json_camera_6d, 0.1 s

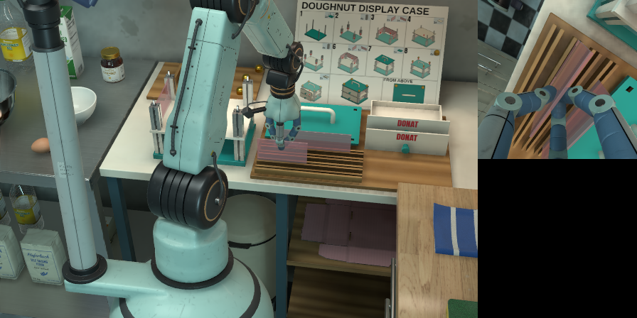R 108 -41 1680, 3 79 62, 18 -61 77, 0, tips 0 -9 146, 5 5 146, -5 5 145. Base. Camera 1088, -3 -79 -61
{"arm": {"position": [0.108, -0.041, 1.680], "rotation": [-0.983, -0.090, 0.163, 0.184, -0.611, 0.770], "gripper": 0.000, "thumb": [0.000, -0.009, 0.146], "index": [0.005, 0.005, 0.146], "middle": [-0.005, 0.005, 0.145]}, "base": [0.000, 0.000, 0.000]}

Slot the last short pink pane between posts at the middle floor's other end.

{"arm": {"position": [0.108, -0.064, 1.662], "rotation": [-0.983, -0.088, 0.159, 0.179, -0.611, 0.771], "gripper": 0.029, "thumb": [0.000, 0.016, 0.129], "index": [-0.023, -0.013, 0.119], "middle": [0.022, -0.013, 0.120]}, "base": [0.000, 0.000, 0.000]}
